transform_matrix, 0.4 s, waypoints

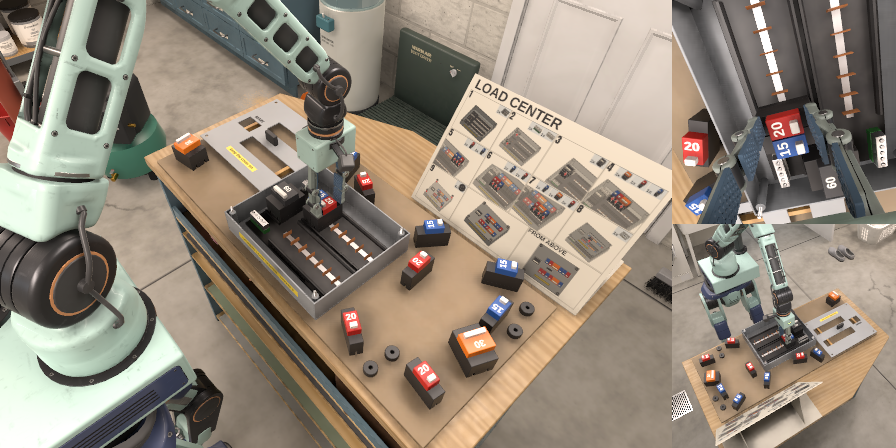R 496 80 94, 0 1 -100, -100 0 0, 49. Base. Camera 80 -432 774, 43 50 -75, 75 -66 -1
matrix: 0.004 -1.000 0.000 0.496 -1.000 -0.004 0.007 0.080 -0.007 0.000 -1.000 0.094; gripper: 0.049
base: 0.000 0.000 0.000

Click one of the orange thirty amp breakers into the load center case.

matrix: 0.118 -0.993 0.004 0.494 -0.993 -0.118 0.007 0.035 -0.006 -0.004 -1.000 0.137; gripper: 0.054
